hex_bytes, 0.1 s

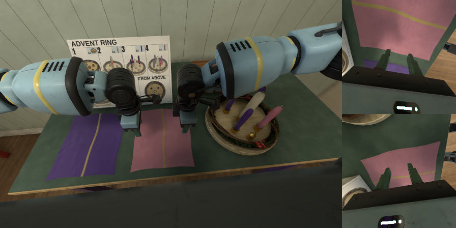R 50 428 258, 0 100 0, 8 0 -100, 46. L -124 428 243, 0 100 1, 8 1 -100, 46. Base. Head -6 54. Camera 510, 0 81 58, 100 0 0

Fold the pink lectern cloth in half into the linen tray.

80080080080080080094F80080080080080080094F800800800800800
